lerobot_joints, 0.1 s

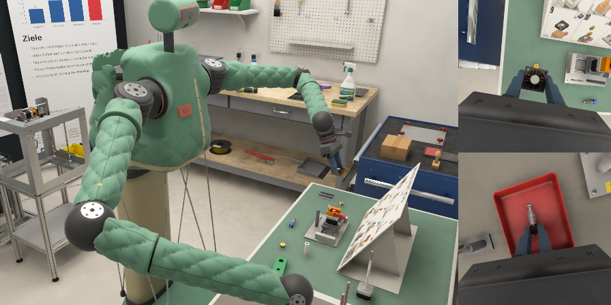R joints 65 60 -82 86 -117 54 36, 890 -511 21, 42 -2 -91, -4 -100 0, 14. L joints 71 68 -85 129 -126 71 61, 667 303 151, 43 -4 -90, -9 -100 0, 41. Torso joints 774. Base. Camera 1040 -1224 900, -46 79 -41, 86 51 1
{"right_j1.pos": 64.8, "right_j2.pos": 59.7, "right_j3.pos": -81.8, "right_j4.pos": 86.0, "right_j5.pos": -117.0, "right_j6.pos": 54.1, "right_j7.pos": 35.9, "right_grip.pos": 13, "left_j1.pos": 71.5, "left_j2.pos": 67.7, "left_j3.pos": -85.4, "left_j4.pos": 128.5, "left_j5.pos": -125.7, "left_j6.pos": 70.9, "left_j7.pos": 60.9, "left_grip.pos": 37, "t1.pos": 773.6, "forward.pos": 0.0, "left.pos": 0.0, "turn_left.pos": 0.0}

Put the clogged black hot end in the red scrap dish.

{"right_j1.pos": 64.8, "right_j2.pos": 59.6, "right_j3.pos": -81.8, "right_j4.pos": 85.9, "right_j5.pos": -116.9, "right_j6.pos": 54.2, "right_j7.pos": 35.9, "right_grip.pos": 27, "left_j1.pos": 71.5, "left_j2.pos": 67.7, "left_j3.pos": -85.4, "left_j4.pos": 128.5, "left_j5.pos": -125.7, "left_j6.pos": 70.9, "left_j7.pos": 60.9, "left_grip.pos": 32, "t1.pos": 773.6, "forward.pos": 0.0, "left.pos": 0.0, "turn_left.pos": 0.0}
